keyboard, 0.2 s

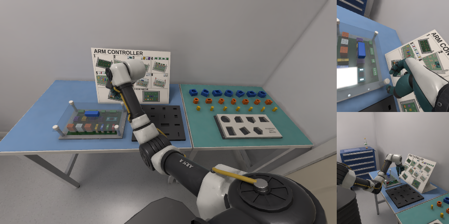R -199 460 502, 0 100 0, -81 0 59, 32, tips 15 24 124, 24 70 125, 7 71 125, -10 40 66, -21 39 60. Base. Head -36 40. Camera 574, 7 73 68, 100 -9 0

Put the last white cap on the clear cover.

> d1 r1 z5 thumb 0 -6 0 index 0 6 0 middle 0 7 0
